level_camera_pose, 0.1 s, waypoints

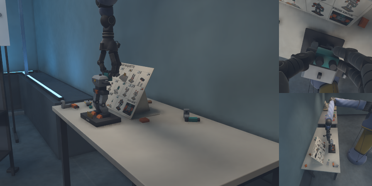R -162 189 1371, -1 100 -3, 75 -1 -66, 38, tips 0 -32 177, 15 24 177, -15 33 179. Base. Camera 437, 0 21 98, 100 0 0
R459547593499600497575499434038t500500500i500500500m500500500 B500500500

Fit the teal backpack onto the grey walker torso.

R459548593500600499576499434023t500505499m500492498
